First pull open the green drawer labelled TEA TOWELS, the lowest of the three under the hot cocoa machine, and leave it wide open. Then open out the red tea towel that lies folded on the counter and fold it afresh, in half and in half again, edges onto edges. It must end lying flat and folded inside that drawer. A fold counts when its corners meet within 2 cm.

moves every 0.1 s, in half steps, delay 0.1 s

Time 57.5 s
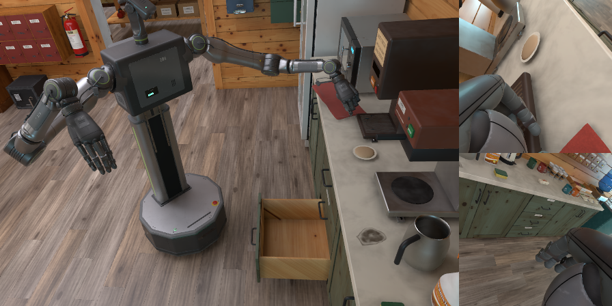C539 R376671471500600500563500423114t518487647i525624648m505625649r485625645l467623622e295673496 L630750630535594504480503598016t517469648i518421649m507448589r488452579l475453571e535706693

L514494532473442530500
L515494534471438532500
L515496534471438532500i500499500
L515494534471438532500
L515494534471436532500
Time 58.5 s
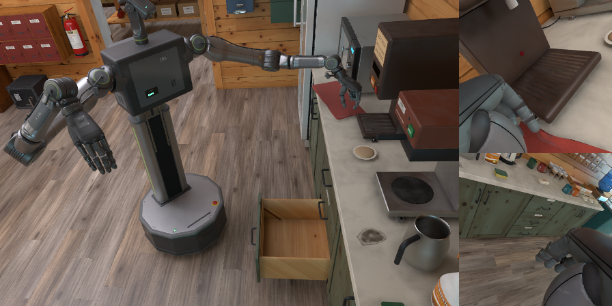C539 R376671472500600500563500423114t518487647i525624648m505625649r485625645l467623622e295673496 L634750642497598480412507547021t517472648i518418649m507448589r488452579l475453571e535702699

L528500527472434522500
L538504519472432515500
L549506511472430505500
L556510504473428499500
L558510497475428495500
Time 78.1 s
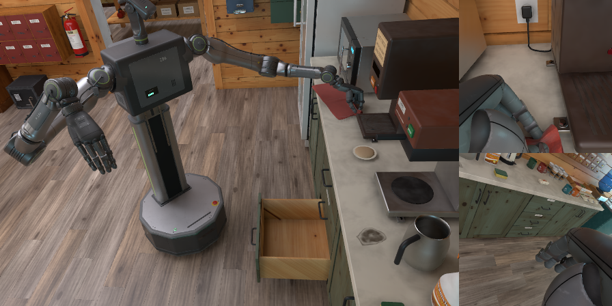C539 R376671472500600500563500423114t518487647i525624648m505625649r485625645l467623622e295673496 L645758643513586450402504481000t519455647i520433648m507448579r488450570l475452564e532711698

L498490500t500499500m500500502l500500501
L498490502t499500500m500500502l501500501
Li499499501m500500502r500501502l501500502
Lt499502500m500500503
L496494501t500502500m500500503r500501503l500501502
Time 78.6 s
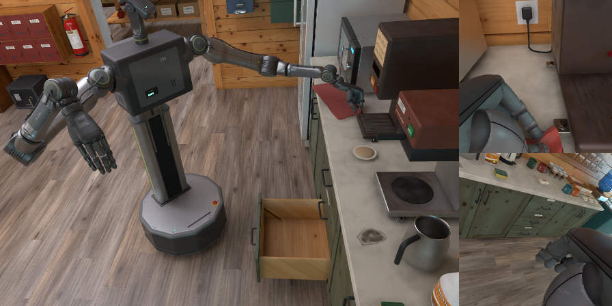C539 R376671472500600500563500423114t518487647i525624648m505625649r485625645l467623622e295673496 L645757643513586450402504481000t518455647i519432649m507448582r489451573l475452566e532710698

Lt500501500m500500503l500501502
Lr499500502
Lt500503501i500497500m500500503r499500502l500500502
Lr500500502l500500502
L496490501m500500503r500500503l500500502
L494484501l501500502
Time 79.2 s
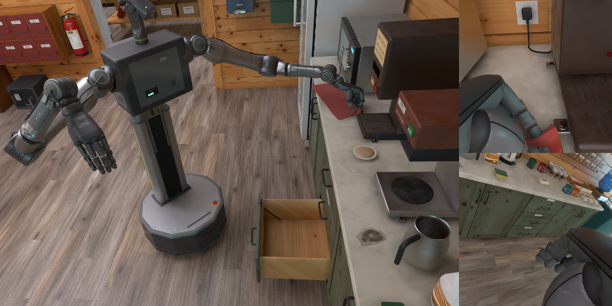C539 R376671472500600500563500423114t518487647i525624648m505625649r485625645l467623622e295673496 L645757643513586450402504481002t518459648i519430649m507448587r488452577l474453570e532710699

L494478501
L492476502
L494480501
hold
hold
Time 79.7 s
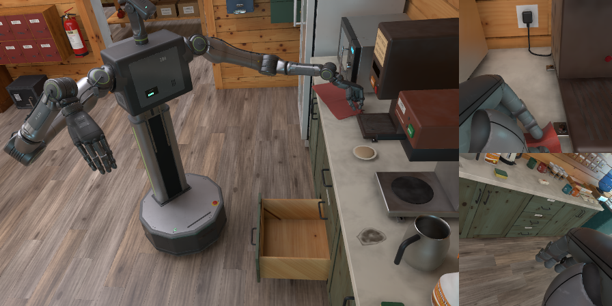C539 R376671472500600500563500423114t518487647i525624648m505625649r485625645l467623622e295673496 L644754643513586450402504481002t518459648i519429649m507448588r488452578l475453571e532709701

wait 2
L502496512t500502500i499499500
L506498521498500502500t500505500i499495500
L512498530t500508500i499492500
L512498532t500510500i499489500
L513498534500498502500t500511500i499489500
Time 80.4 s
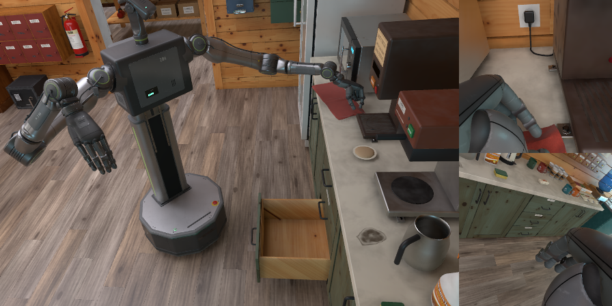C539 R376671472500600500563500423114t518487647i525624648m505625649r485625645l467623622e295673496 L645754645512586450402503481009t517464648i518425649m507448588r488452578l475453571e533708701

L513498534500498502500i500492500
L513500534499498504500
L512502532
L509506525
L505510517
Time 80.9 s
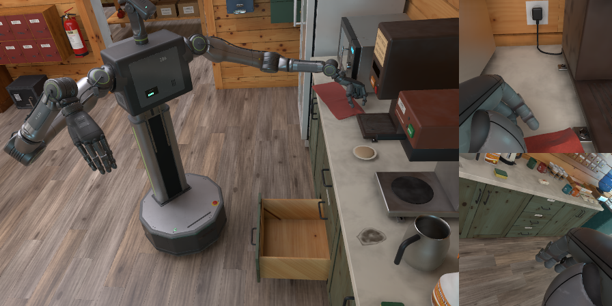C539 R376671472500600500563500423114t518487647i525624648m505625649r485625645l467623622e295673496 L648754652511585449402501480025t517474648i518414649m508448588r488452578l475453571e534705700

L500514510
L497516507
L496514503
L498514502
L498508500
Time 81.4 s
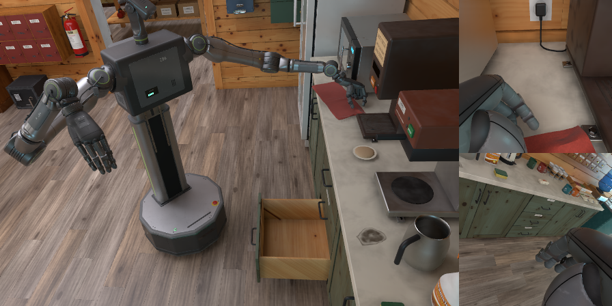C539 R376671472500600500563500423114t518487647i525624648m505625649r485625645l467623622e295673496 L649758654511585449402501480025t517475648i518414649m508448588r488452578l475453571e534705698

hold
Lt500501500
hold
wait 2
L494500499500500502500t500498500i500501500
L492502500t500495500i500504500
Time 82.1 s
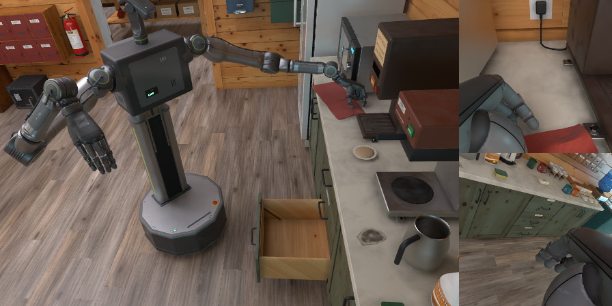C539 R376671472500600500563500423114t518487647i525624648m505625649r485625645l467623622e295673496 L649758654510586449402500480025t518474648i518414649m508448588r488452578l475453571e535705698

L491502498
L491500498t499495500i499504500
L489500498500500500500t499499500i499501500
Lt500494499i501506499m500500499r500500499l500500499
Lt501488497i502513497m500500496r500500496l500500497
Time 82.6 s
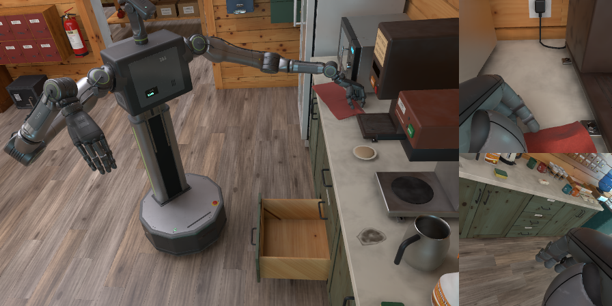C539 R376671472500600500563500423114t518487647i525624648m505625649r485625645l467623622e295673496 L648758653510586449402499481018t518469648i518417649m508448588r488452578l475453571e534706698

L494500501t501484496i502516496l501500497
Li501512497m500500496r500500497l501499497
Lt500499500i500501500m500500496r500500497l501499497
L496496501t499507502i499493502m500500496r500500497
Li499493502m500500496r500499497l500500497
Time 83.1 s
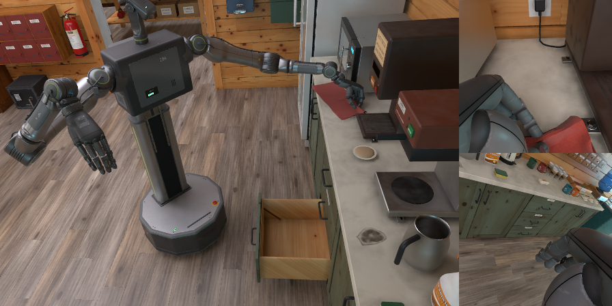C539 R376671472500600500563500423114t518487647i525624648m505625649r485625645l467623622e295673496 L647759653509586449402499481000t519456645i520432646m508448582r488452573l475452566e534706699

Li499496502m500499498l500499498
Lm500499500
Lt499502501m500500502l500500501
Li499499500m500500503r500500502
Lm500500503l501501502
Lt499502501m500500503r500501503l501501502
L494498501i500499501m500500503r500501503l501501503
L490500500m500500503
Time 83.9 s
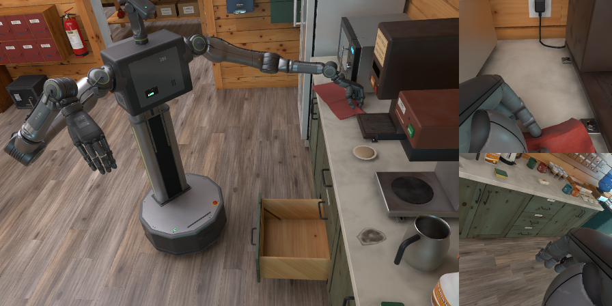C539 R376671472500600500563500423114t518487647i525624648m505625649r485625645l467623622e295673496 L647759653510586449402499480007t519462647i518425648m508448583r488452574l475453567e534706700

L487500498r500500502l500500502
L485500499t500501500m499500502
L484500499r500500501
L484500499
Lm500500501r500500501l500500501
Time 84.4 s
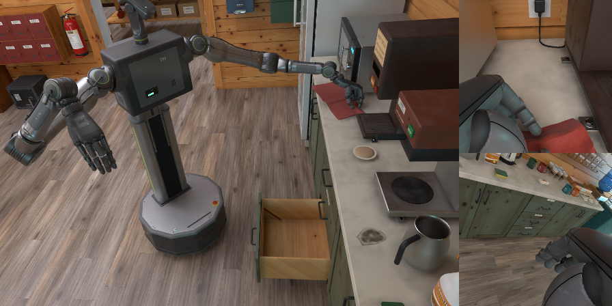C539 R376671472500600500563500423114t518487647i525624648m505625649r485625645l467623622e295673496 L646758653510586449402500480009t518463648i519424650m507448586r488452576l475453569e532708703

hold
L494500499
hold
hold
L494498499
L490496500t500496500i500505499
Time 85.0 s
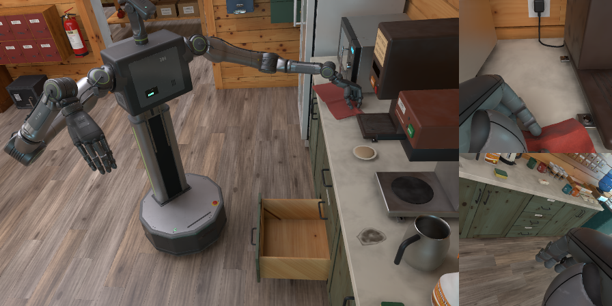C539 R376671472500600500563500423114t518487647i525624648m505625649r485625645l467623622e295673496 L645758653510586449402500480009t518463647i519424650m507448587r488452577l474453570e532708704

L487496498t500491498i501510497m500500498r500500498l501500498
L487494498t501486496i502515495m500500496r500500496l501499497
L487492498i501510497
L487492498t500499500i500501500m500500496r500500497l501499497
L487494498t500502501i500498501m500500496r500500497l500500497
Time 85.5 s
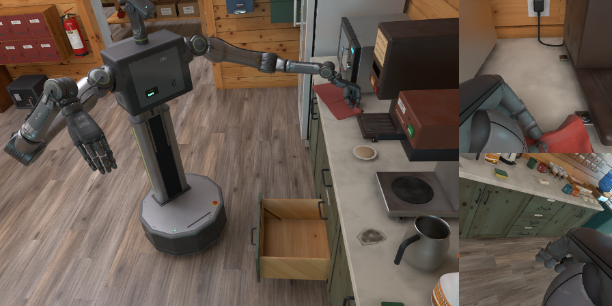C539 R376671472500600500563500423114t518487647i525624648m505625649r485625645l467623622e295673496 L643758652510586449402499480000t518454645i520434647m507448582r489452573l475452567e531709706

L488494500t500501501i500499501r500500497l500500497
Lt500499500m500500496r499499497l500500497
Li500502500r499499497
Lt500498500m500499497l500499498
Lt500498500r500499498
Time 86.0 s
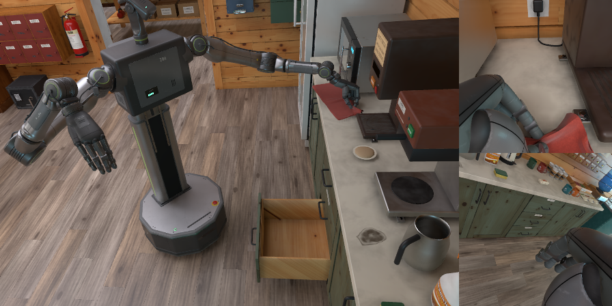C539 R376671472500600500563500423114t518487647i525624648m505625649r485625645l467623622e295673496 L642758652510586449402499480000t518454646i520434648m508447576r488451568l474451562e530709707

Li500502500r500498499l500499499
Lt500498499r500498499
Lt500497499i500503499
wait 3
L500496500t500499500i500501500m500500501r500500501l500500501
L502494502t500507501i499494501m500499504r500502505l501502504
L504492501t500515501i499486501m500501505r500501504
L504490501t500517502i499485501m500501510r500502508l500501504
L504488501t500511501l500501503
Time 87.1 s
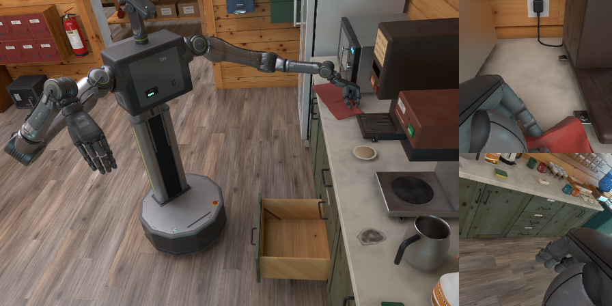C539 R376671472500600500563500423114t518487647i525624648m505625649r485625645l467623622e295673496 L643757652509586449402499481013t518466648i519422649m508448582r488451573l474453566e531708706

L505486503m500500506r500501506l500500502
L507486503l501500502
L507484503l501500502
L507484503
L505482503l500500502
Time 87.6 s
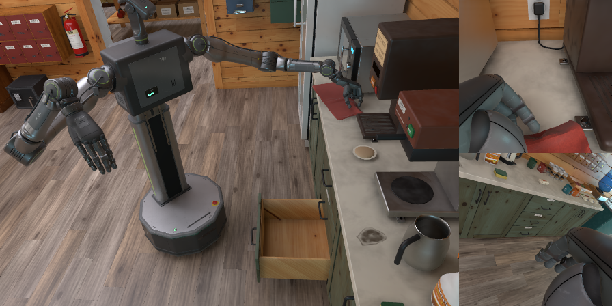C539 R376671472500600500563500423114t518487647i525624648m505625649r485625645l467623622e295673496 L644755653509586449402499481020t518471648i518417649m508448588r488452579l475453569e532707705

L505482503l500500502
L504482501
L504486501
hold
hold
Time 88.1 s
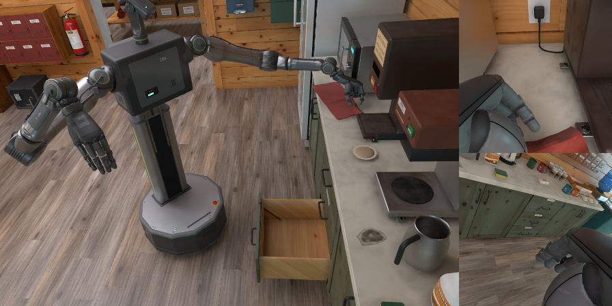C539 R376671472500600500563500423114t518487647i525624648m505625649r485625645l467623622e295673496 L646753653509586449402499481020t518471648i518417649m508448588r488452579l475453571e533705704

hold
hold
L489494498498488500500
L482494493498476498500
L473492487496462499500
L468492484495454497500
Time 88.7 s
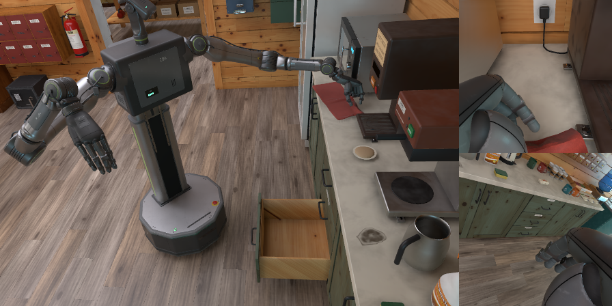C539 R376671472500600500563500423114t518487647i525624648m505625649r485625645l467623622e295673496 L645752653513585450403499474020t518471648i518417649m508448588r488452579l475453571e532706706

L464490480495446495500
L461490479495438495500
L461492475493434495500
L464490472491432498500
L468494470488434500500
